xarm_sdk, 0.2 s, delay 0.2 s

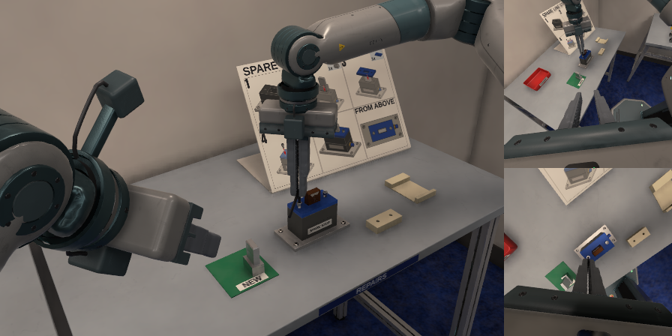R 546 -253 118, 0 0 -100, -92 -40 0, 4. L 435 105 277, 18 -68 -71, -97 -26 0, 30. Base. Camera 122 359 586, 57 -65 -49, -77 -64 -5
right.set_servo_cartesian([545.6, -252.9, 118.2, 179.9, 0.3, -66.7])
right.set_gripper_position(28)
left.set_servo_cartesian([434.8, 104.9, 277.2, 179.8, -44.9, -75.0])
left.set_gripper_position(198)
base.move(0.0, 0.0, 0.0)

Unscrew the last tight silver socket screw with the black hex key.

right.set_servo_cartesian([541.9, -255.8, 125.5, 179.9, 0.2, -27.8])
right.set_gripper_position(0)
left.set_servo_cartesian([434.6, 104.9, 277.1, 179.9, -44.9, -75.1])
base.move(-0.1, 0.0, 0.0)
